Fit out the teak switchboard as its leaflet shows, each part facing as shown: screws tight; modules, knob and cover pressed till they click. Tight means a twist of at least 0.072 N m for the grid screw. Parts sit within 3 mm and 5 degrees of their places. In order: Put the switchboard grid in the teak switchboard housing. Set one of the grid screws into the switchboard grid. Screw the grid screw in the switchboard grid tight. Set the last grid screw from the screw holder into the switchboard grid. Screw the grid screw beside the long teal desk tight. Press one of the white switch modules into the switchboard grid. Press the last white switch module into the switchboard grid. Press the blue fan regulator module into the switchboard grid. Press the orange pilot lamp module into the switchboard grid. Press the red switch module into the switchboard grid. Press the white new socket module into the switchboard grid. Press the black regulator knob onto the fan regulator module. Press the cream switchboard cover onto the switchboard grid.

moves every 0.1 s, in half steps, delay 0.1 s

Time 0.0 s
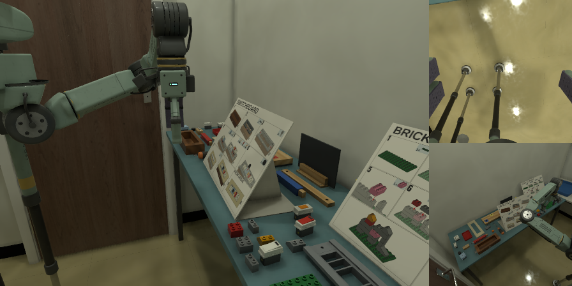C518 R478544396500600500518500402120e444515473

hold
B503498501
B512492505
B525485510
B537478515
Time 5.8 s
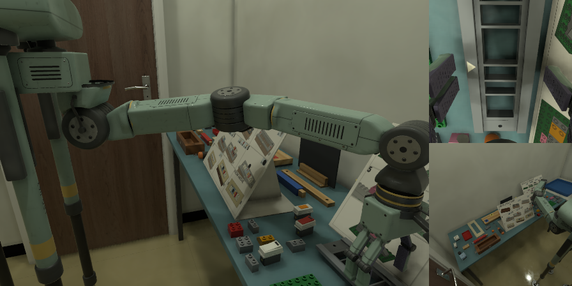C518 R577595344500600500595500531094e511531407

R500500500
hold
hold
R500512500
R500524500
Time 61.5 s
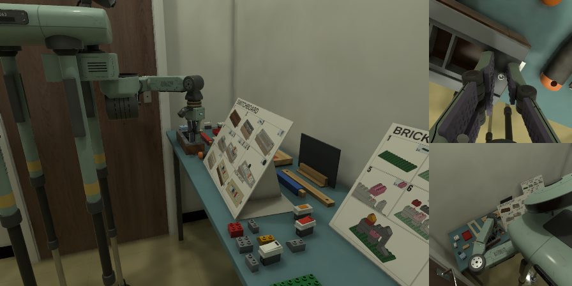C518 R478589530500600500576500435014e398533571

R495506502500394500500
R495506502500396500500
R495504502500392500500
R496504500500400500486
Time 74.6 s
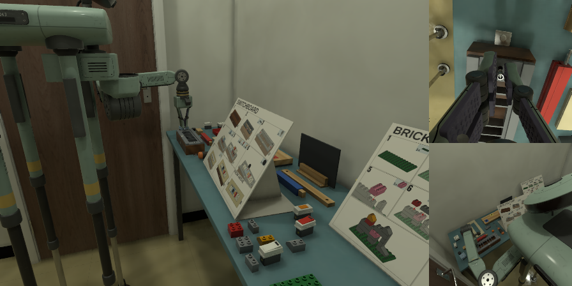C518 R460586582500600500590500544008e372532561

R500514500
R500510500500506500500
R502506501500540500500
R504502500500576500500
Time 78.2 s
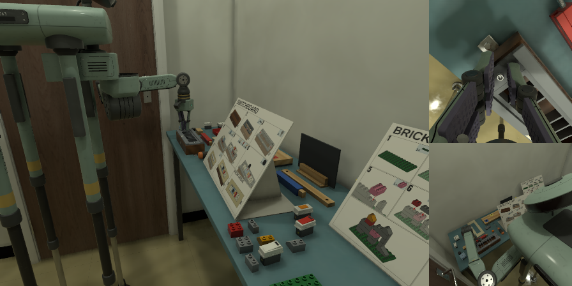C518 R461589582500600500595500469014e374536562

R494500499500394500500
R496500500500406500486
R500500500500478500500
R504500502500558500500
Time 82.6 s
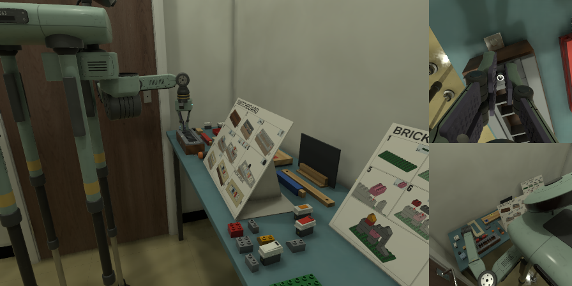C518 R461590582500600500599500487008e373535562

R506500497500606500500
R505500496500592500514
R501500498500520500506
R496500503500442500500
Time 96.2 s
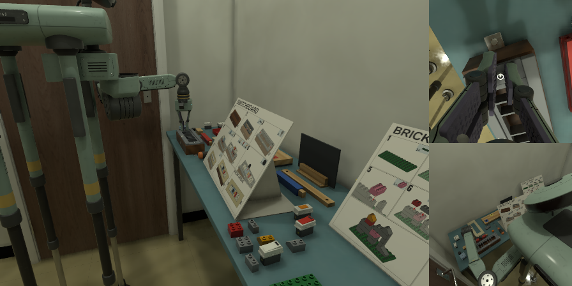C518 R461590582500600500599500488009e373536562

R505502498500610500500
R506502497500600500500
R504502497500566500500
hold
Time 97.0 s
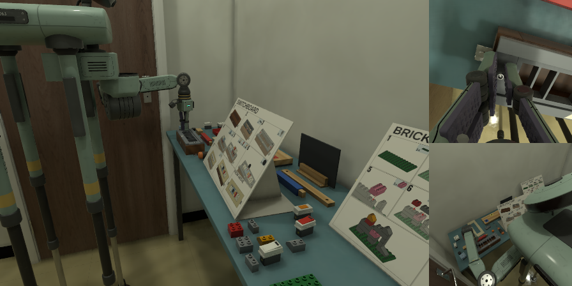C518 R462590581499600500555500416008e374539563

R497502505500396500500
R496504503500394500500
R496504500500392500500
R494504499500396500500
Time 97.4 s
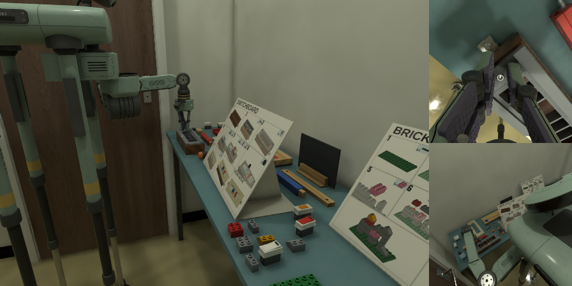C518 R461589582500600500595500469014e374537562

R494504499500396500500
R493504501500406500486
R499504502500478500500
R503504504500556500500
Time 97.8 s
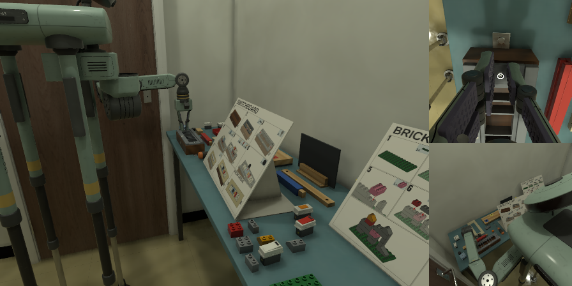C518 R460589582500600500592500540014e372534561

R506502501500598500500e504520505
R506502501500608500500
R507502499500608500500
R505502498500608500500
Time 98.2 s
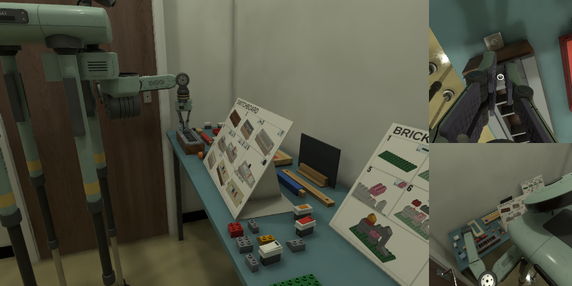C518 R461590582500600500599500487008e373537562

R506502497500610500500
R505502496500592500515
R503502499500522500506
R498502504501444498500
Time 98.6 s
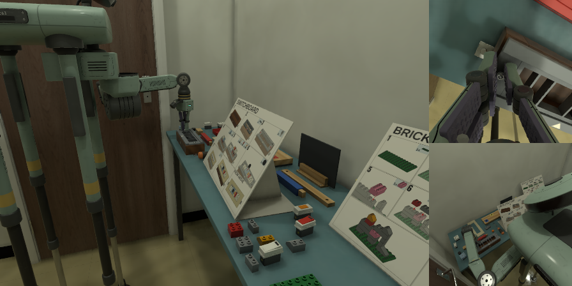C518 R462590581500600500565500424008e374538563

R495504504501404498500
R494504503500396500500
R496504500500394500500
R496504500500394500500
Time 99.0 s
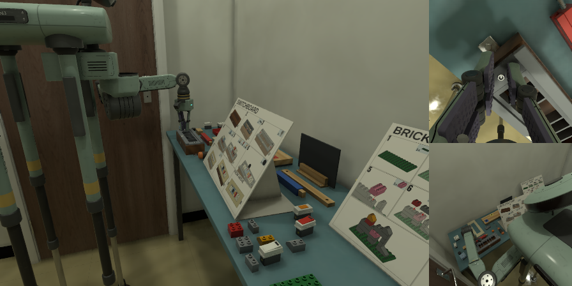C518 R461589582500600500595500469014e373536562

R494504499500392500500
R496504500500408500486e493500496
R497504501500478500500
R504504502500556500500
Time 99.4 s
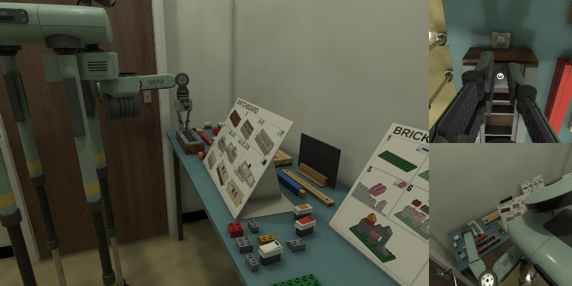C518 R460589582500600500592500540014e372535561

R506502501500598500500
R506502501500606500500
R507502499500608500500
R505502498500610500500
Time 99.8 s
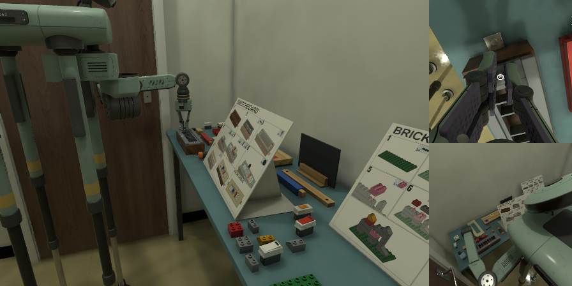C518 R461590582500600500599500488008e373537562

R506502497500610500500
R505502496500594500514
R501502498500522500506
R499502502500444500500
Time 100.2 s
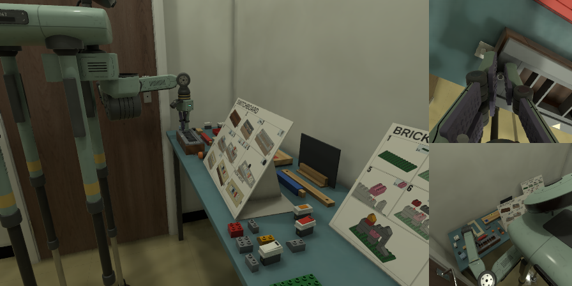C518 R462590581500600500565500424008e374538563

R495502504500404500500
R494504506500396500500e495500497
R494504503500394500500
R494504499500394500500
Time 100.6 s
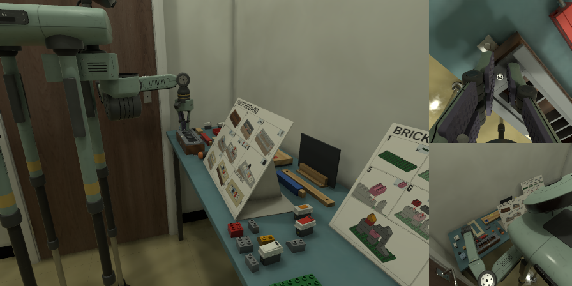C518 R461589582500600500595500468014e374537562

R493504496500394500500
R495504497500408500486
R501504498500480500500
R506504501500554500500
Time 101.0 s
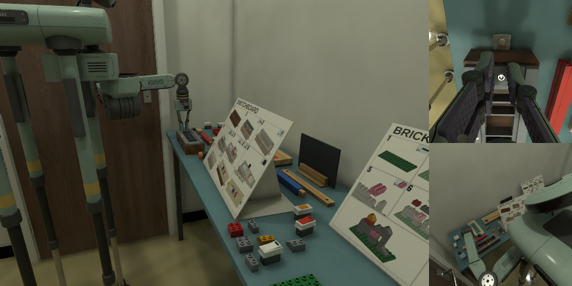C518 R460589582500600500592500540014e372535561

R506502501500598500500
R507502499500608500500
R507502499500610500500
R506502497500608500500
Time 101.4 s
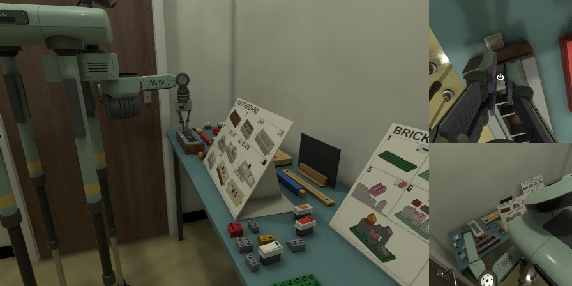C518 R461590582500600500599500488008e373536562

R506502497500610500500
R505502496500604500500
R504502497500568500500
R501502498
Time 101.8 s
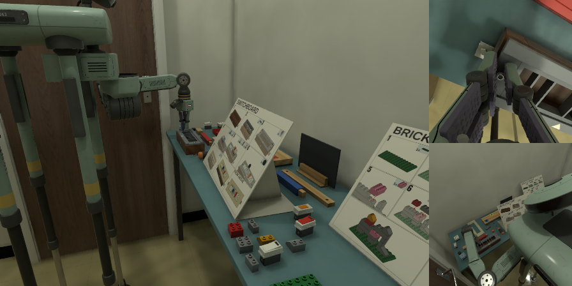C518 R462590581500600500564500423008e374538563

hold
hold
R499502502500460500514e500504500
R496502503500416500506
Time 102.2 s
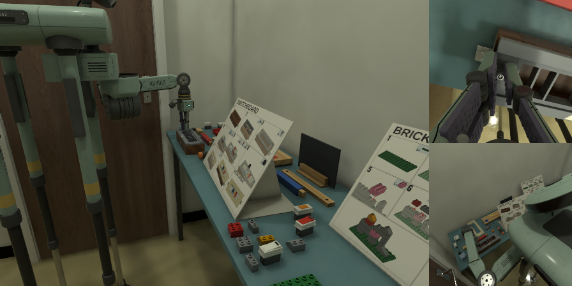C518 R462590581500600500555500417008e374538563

R495502504500396500500
R494504503500396500500
R494504503500396500500
R494504503500392500500
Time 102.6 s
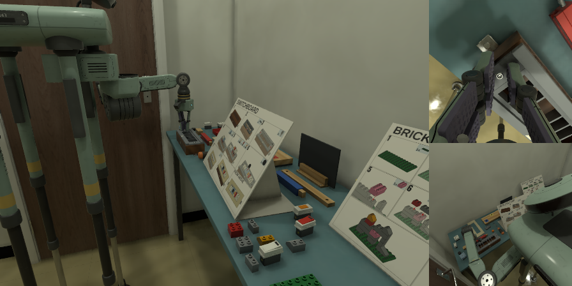C518 R461589582500600500595500468014e374537562

R493504501500392500500e493500496
R496504500500410500486
R501504498500482500500
R504504500500556500500
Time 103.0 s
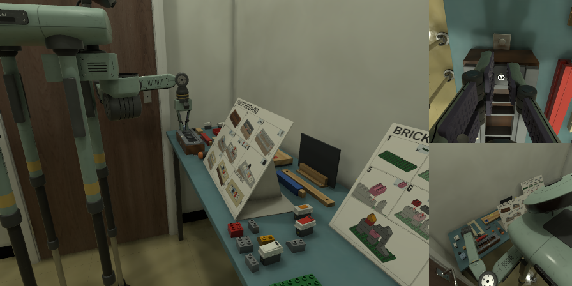C518 R460589582500600500591500541014e372536561

R506504501500598500500
R507504499500608500500
R505504498500608500500
R506504497500610500500
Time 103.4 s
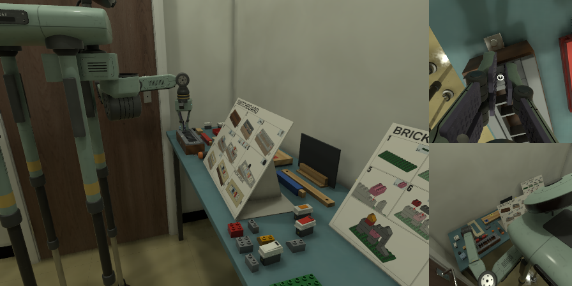C518 R461590582500600500599500488008e373537562

R505504496500608500500
R505504496500594500514
R501504498500524500506
R497504501500446500500
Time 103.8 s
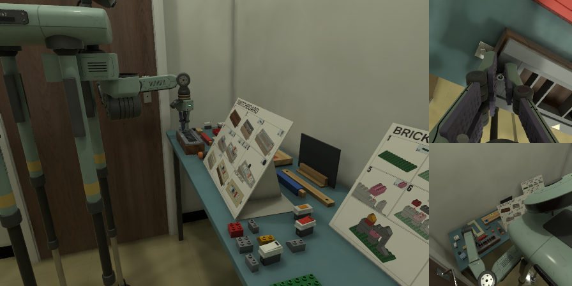C518 R462590581500600500565500424009e374538563

R496504503500404500500
R495504504500394500500
R494504503500394500500e493500496
R493504501500394500500
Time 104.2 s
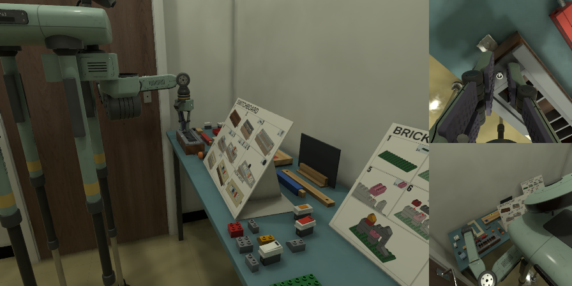C518 R461589582500600500595500469014e374536562

R494504499500392500500
R496504498500408500486
R500504500500478500500
R504504502500558500500
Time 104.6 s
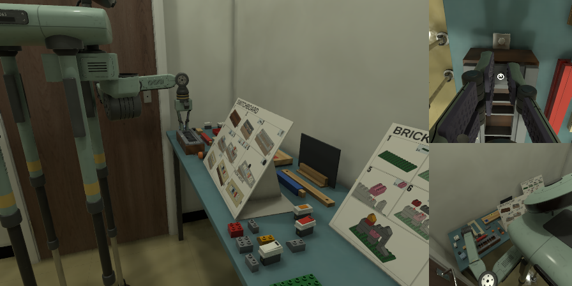C518 R460589582500600500591500541013e372535561

R506504501500598500500
R506504501500606500500
R507504499500608500500
R505504498500610500500
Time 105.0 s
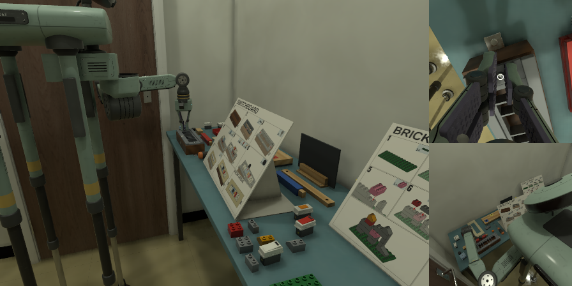C518 R461590582500600500599500488008e373536562

R506504497500606500500
R505504496500594500515
R501504498500524500506
R499504502500446500500e498502499
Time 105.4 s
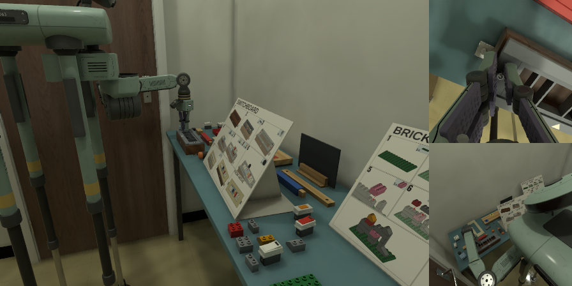C518 R462590581500600500566500425008e374538563

R495504504500406500500
R494504506500394500500
R494504503500394500500
R494504499500394500500
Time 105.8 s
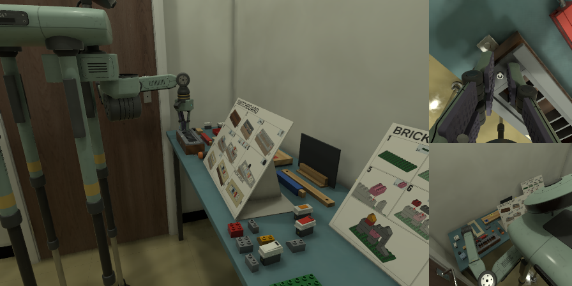C518 R461589582500600500595500469014e374537562

R495504497500392500500e493498496
R496504498500410500493
R500504500500482500486
R504504502500556500500
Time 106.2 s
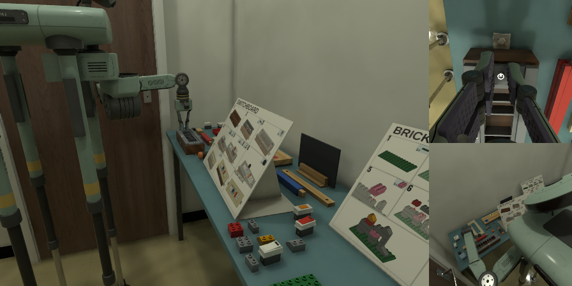C518 R460589582500600500591500541013e372536561

R506504501500596500500
R506504501500606500500
R507504499500608500500
R505504498500608500500
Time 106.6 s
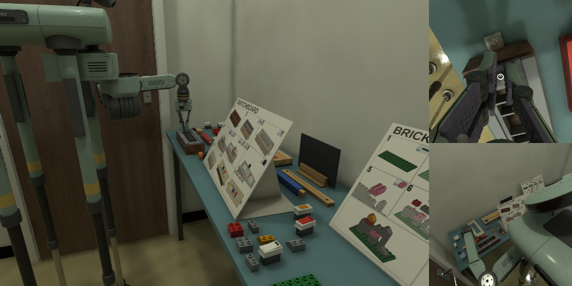C518 R461590582500600500599500488008e373537562

R506504497500608500500
R505504496500602500500
R504504497500568500500
hold
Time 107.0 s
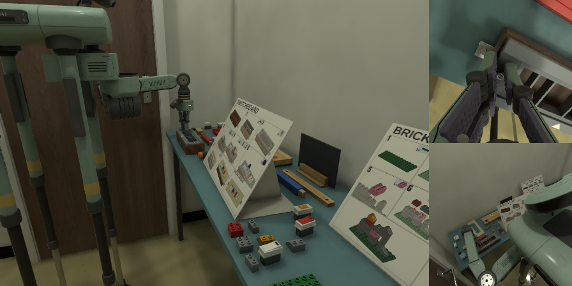C518 R462590581500600500564500424008e374538563

hold
hold
R499504502500460500514
R498504504500416500506
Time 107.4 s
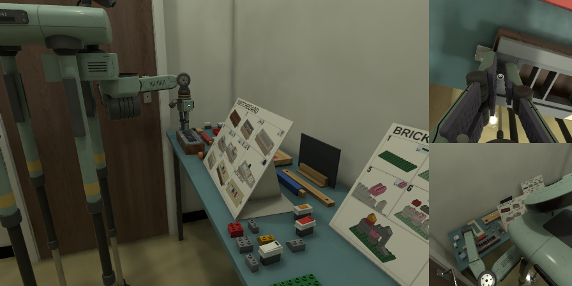C518 R462590581500600500555500417008e374538563

R495504504500396500500e495500497
R495504504500394500500
R494506503500394500500
R494510503502392501500
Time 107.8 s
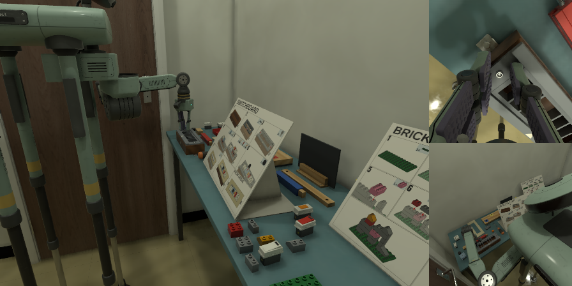C518 R461589581500600500595500468021e374537562

R495508502502392501500
R496506498500408500492
R500506500500480500486
R504504502500556500500
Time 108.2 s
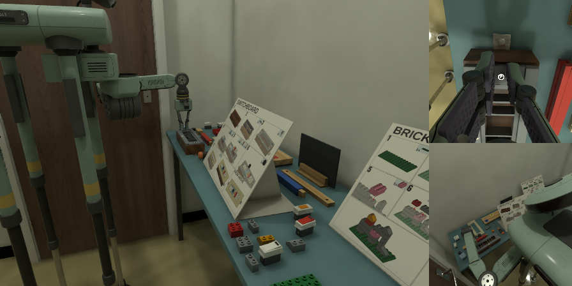C518 R460590582500600500592500540011e372535561

R505504503500598500500
R506504501500606500500
R507504499500608500500
R505504498500610500500
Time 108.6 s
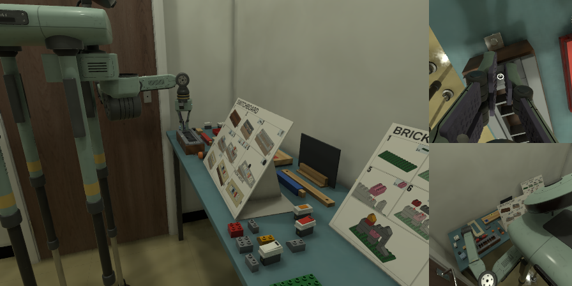C518 R461590582500600500599500488008e373536562

R506504497500608500500
R505504496500600500500e507516504
R504504497500566500500
hold
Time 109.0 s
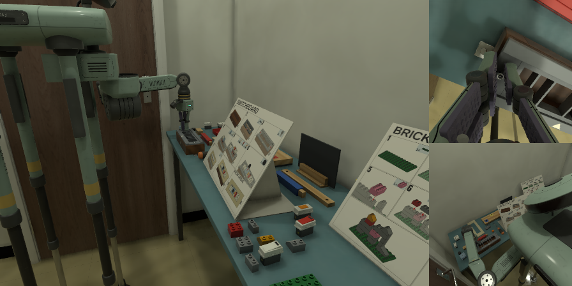C518 R462590581500600500564500423008e374538563

hold
hold
R499504502500460500515
R498504504500418500506
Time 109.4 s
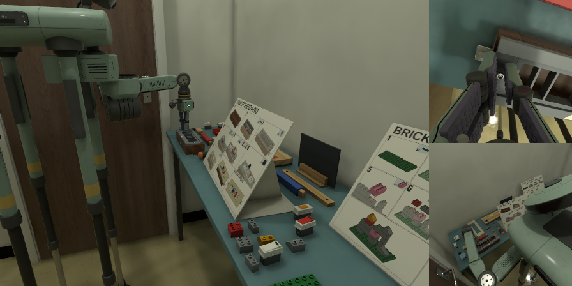C518 R462590581500600500556500417008e374539563

R495504504500398500500
R495504504501392498500
R493506505500392500500e493500496
R493506501500392500500
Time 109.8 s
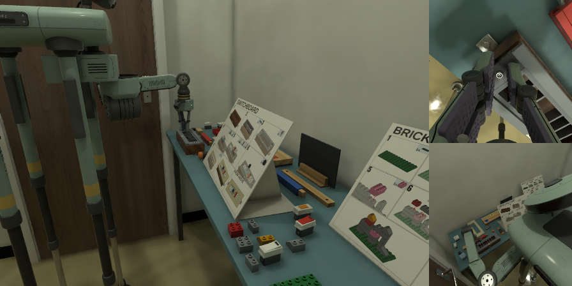C518 R461589582500600500595500468014e373537562

R495506497500394500500
R495504497500400500486
R499506497500436500500
R500504500500476500500
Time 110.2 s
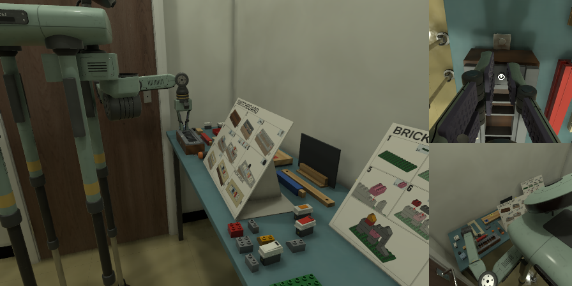C518 R460589582500600500591500542014e372535561

hold
R500504500
R500504500500500500500
R500504500500506500500
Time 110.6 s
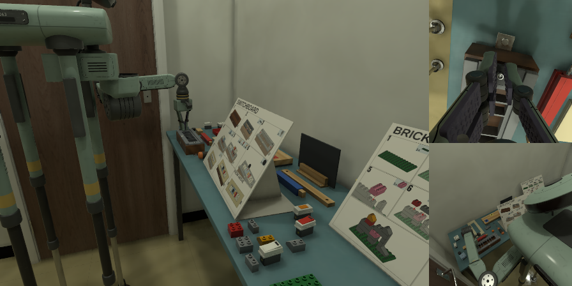C518 R460590582500600500586500552008e372535561

R502504501500534500500
R504504502500566500500
R504504500500582500500
R504504500500586500500
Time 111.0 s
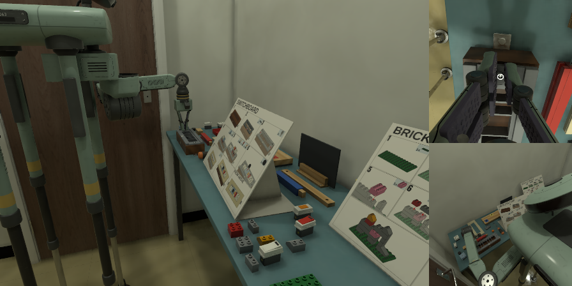C518 R460590582500600500595500531008e373536562

R504504500500586500500
R505504498500586500500
R505504498500588500500
R505504498500582500500
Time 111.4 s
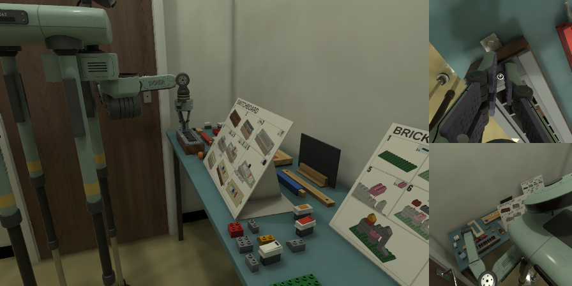C518 R461590582500600500596500471008e373537562

R503504499500552500500
hold
R500504500500506500500
hold
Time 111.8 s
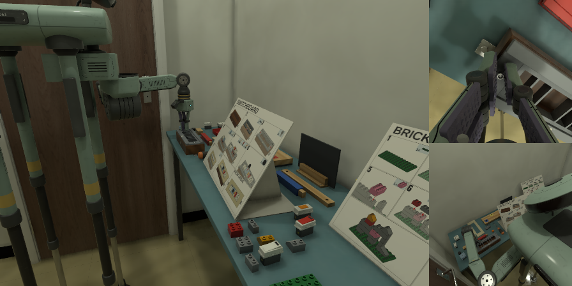C518 R462590582500600500578500438008e374538562

R500504500500496500515
R499504502500464500506
R496504503500428500500
R495504502500410500500e495500497
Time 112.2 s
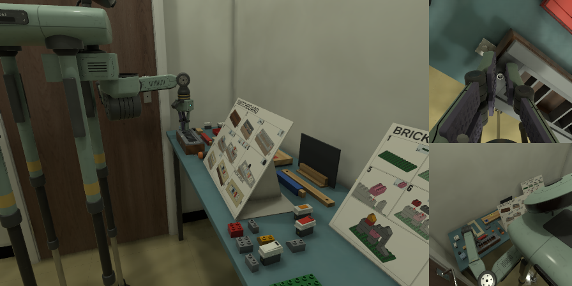C518 R462590582500600500584500446013e374537562

R496504500500406500500
R495504502500404500500
R496504498500412500486
R496504500500444500500
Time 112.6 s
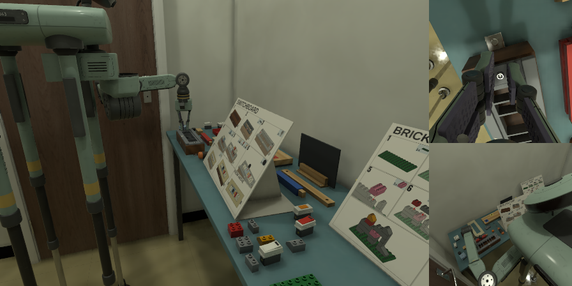C518 R461589582500600500599500511014e373536562

R497504501500478500500
hold
hold
hold
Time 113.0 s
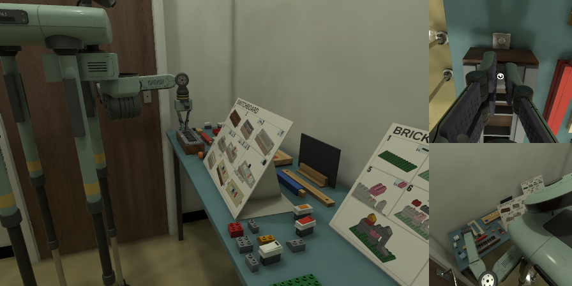C518 R460590582500600500593500536008e372535561

R500504500500506500500
R502504501500526500500
R504504502500550500500
R504504502500562500500
